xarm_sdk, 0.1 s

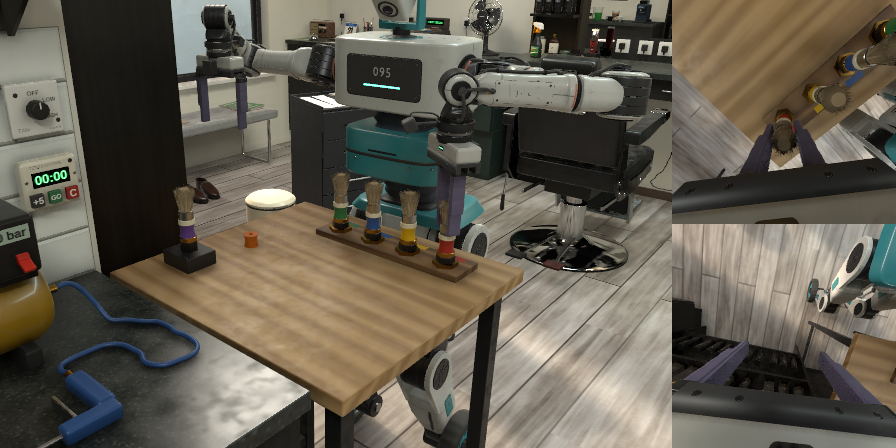R 256 -422 180, 0 0 -100, 0 100 0, 128. L 366 302 98, 0 0 -100, -61 -79 0, 37. Base. Camera 1379 803 542, -74 -56 -37, -61 80 0
right.set_servo_cartesian([255.8, -421.9, 180.3, 180.0, 0.0, 180.0])
right.set_gripper_position(850)
left.set_servo_cartesian([365.6, 301.6, 97.6, -179.9, 0.1, -37.5])
left.set_gripper_position(246)
base.move(0.0, 0.0, 0.0)

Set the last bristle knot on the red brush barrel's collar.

right.set_servo_cartesian([255.9, -421.7, 180.2, 180.0, 0.0, 180.0])
left.set_servo_cartesian([366.4, 302.2, 96.6, -179.9, 0.1, -37.5])
left.set_gripper_position(359)
